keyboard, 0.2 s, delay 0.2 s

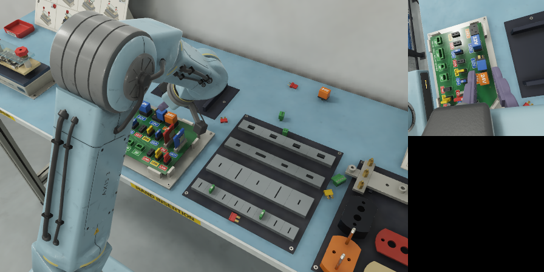R -126 610 655, -53 76 37, 56 0 83, 27. Camera 703, -3 74 67, 100 5 0

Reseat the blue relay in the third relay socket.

> a4 f7 w2
